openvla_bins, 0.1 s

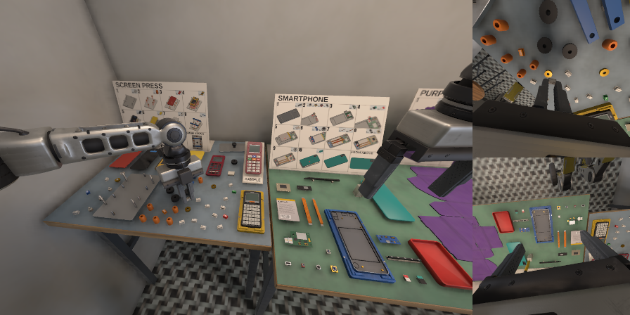R 269 49 251, 0 80 60, -100 2 -3, 110. L -148 122 483, 6 89 46, 81 -31 50, 12. Base. Camera 440, 0 -80 -60

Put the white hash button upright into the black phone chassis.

128 128 128 128 128 128 255 140 130 125 128 98 110 17 128 128 128
